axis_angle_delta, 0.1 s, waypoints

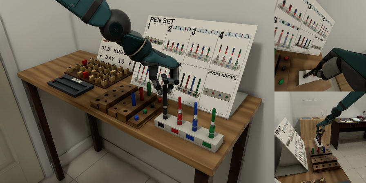R 658 -201 929, 5 -2 -100, 94 -34 6, 2, tips 17 34 125, 16 57 126, 7 45 69. Camera 322 -692 1257, 39 78 -48, 88 -48 -7

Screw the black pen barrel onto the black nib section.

position: 0.0 0.0 -0.1; gripper: 0.8; thumb: -0.5 -0.4 0.0; index: 0.3 0.4 -0.1; middle: 0.0 0.0 -0.1
